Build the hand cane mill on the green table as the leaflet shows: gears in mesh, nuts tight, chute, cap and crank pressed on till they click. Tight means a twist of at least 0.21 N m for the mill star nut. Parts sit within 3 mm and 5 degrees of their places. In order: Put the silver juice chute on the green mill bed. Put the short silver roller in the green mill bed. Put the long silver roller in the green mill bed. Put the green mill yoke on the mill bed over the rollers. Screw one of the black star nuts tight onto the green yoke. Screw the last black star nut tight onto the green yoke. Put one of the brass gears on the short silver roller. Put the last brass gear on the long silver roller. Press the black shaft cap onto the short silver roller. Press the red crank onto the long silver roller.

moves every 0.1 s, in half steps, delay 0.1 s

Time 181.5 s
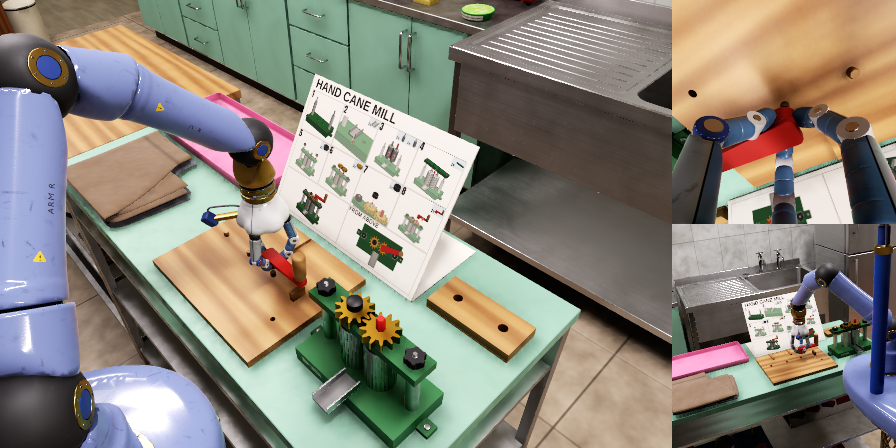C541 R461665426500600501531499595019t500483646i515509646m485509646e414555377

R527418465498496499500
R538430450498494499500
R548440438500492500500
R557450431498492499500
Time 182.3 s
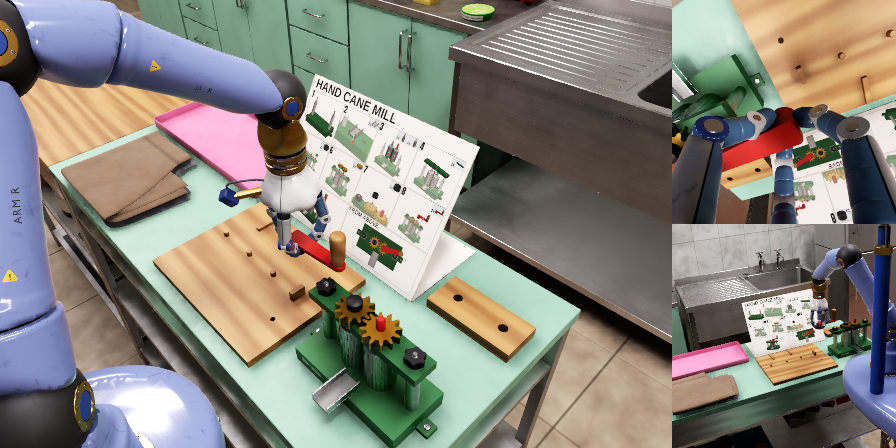C541 R478641404500600501522499598019t500484646i515509646m485509646e421541359

R562462422498492499500
R562472422498492499500
R562482422498490499500
R561494421498490499500e524498491
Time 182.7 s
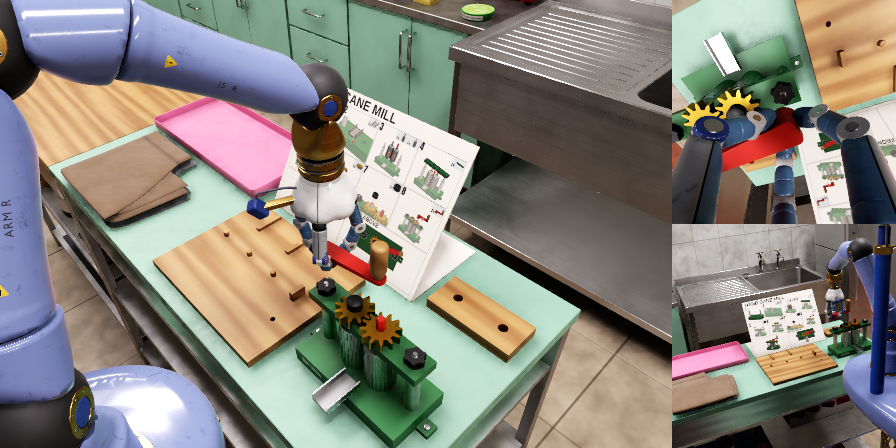C541 R493633385499600501514499599019t500484646i515509646m485509646e429536348

R559506425498492499500
R548516440499492497500t500523487i471484479
R539520452499494497500
R525518469498496499500
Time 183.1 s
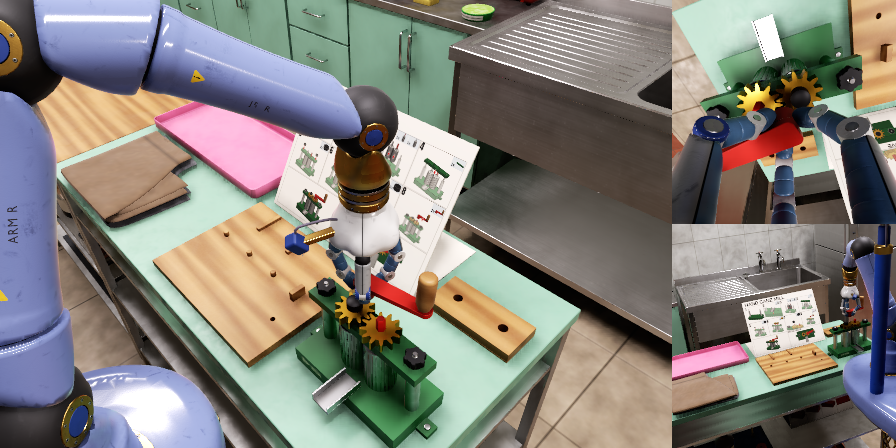C541 R504634371499600501508499600019t500484646i515509646m485509646e433537349

R517512480
R508506490501498498500
hold
hold
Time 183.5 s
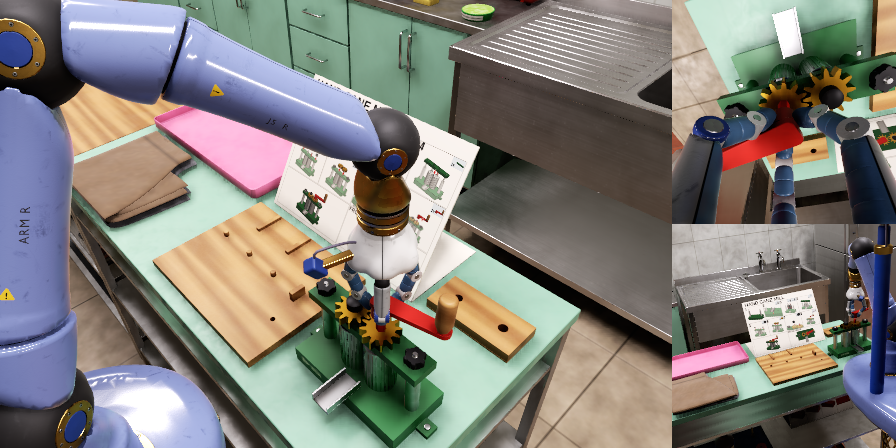C541 R508637366500600501506499600019t500484646i515509646m485509646e437538349

R499498502498500499500
hold
R500500500
R501502498499502496500
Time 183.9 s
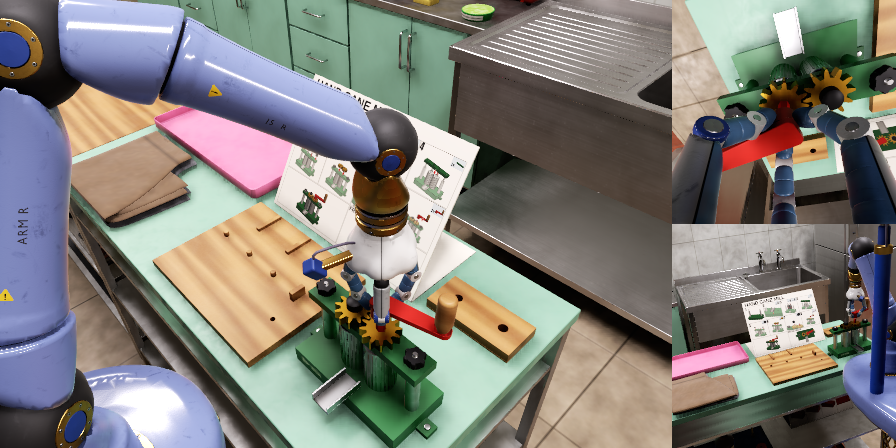C541 R508637366500600500506500600019t500484646i515509646m485509646e436538350

R499504497
R498506499499502496500
R500508500
R500508500
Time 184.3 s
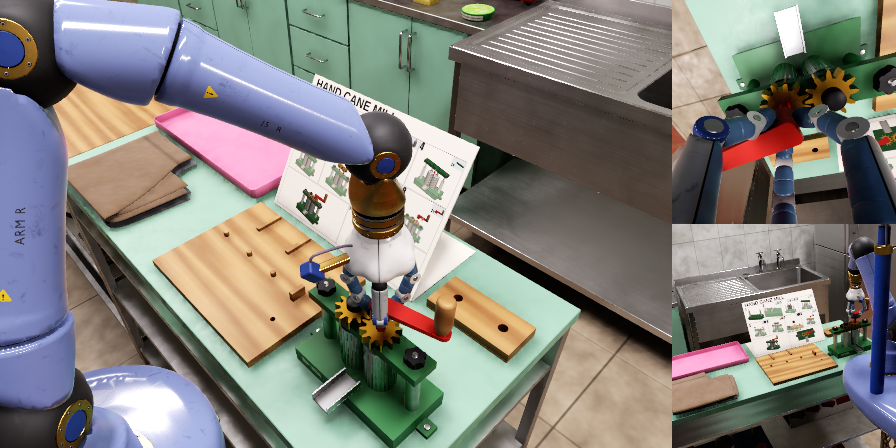C541 R508638366502600500507500600019t500484646i515509646m485509646e436538349

R500506500
R500506500
R500508500
R500510500
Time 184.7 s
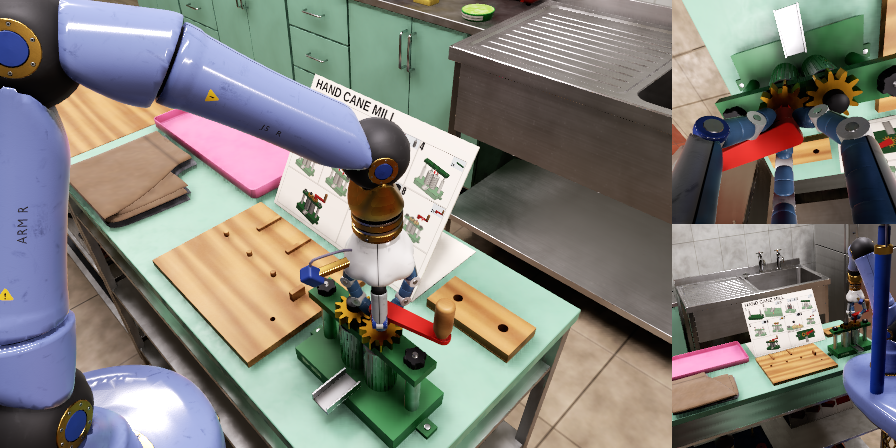C541 R508640366503600500507500600019t500484646i515509646m485509646e436538350

R500510500
R500510500
R500510500
R500508500
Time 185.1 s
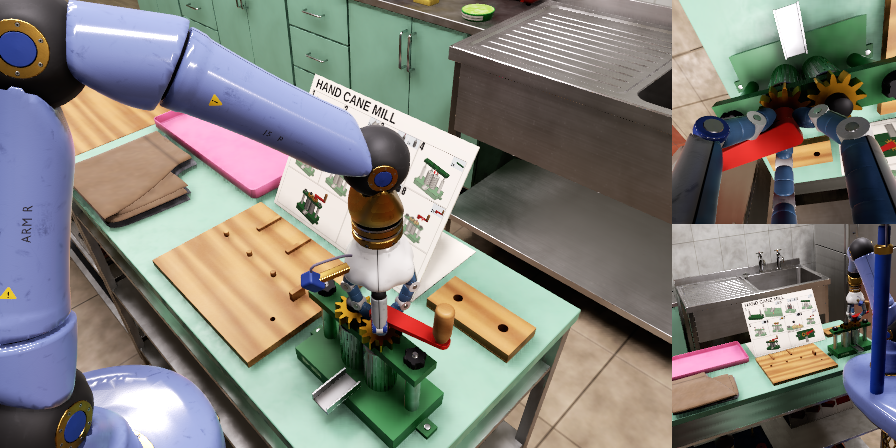C541 R508642366503600500507500600019t500484646i515509646m485509646e437539351

R500506500
R500506500
R500506500
R500506500
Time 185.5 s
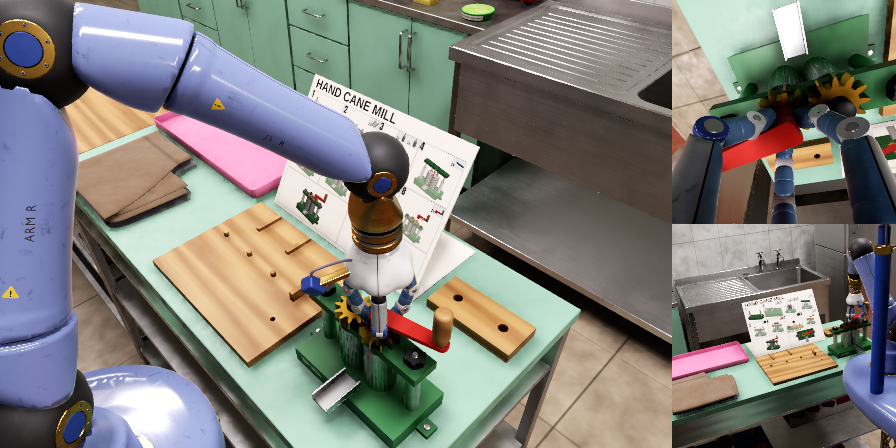C541 R508644366503600500507500600019t500483646i515509646m485509646e437539352

R500508500
R502510501
Ri471485480
R502500501
